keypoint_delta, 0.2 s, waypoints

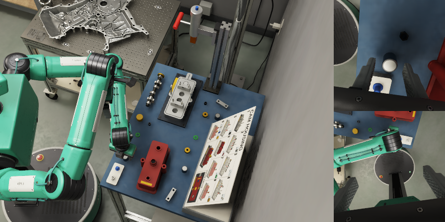R -194 1148 667, 0 100 0, 2 0 -100, 110. L -181 1631 652, 0 100 0, 94 0 -35, 46. Base. Camera 1672, 1 88 48, 100 -1 0

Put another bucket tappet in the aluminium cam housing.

R500500500499500500499500500 L499506500501500500501500500 B500500500
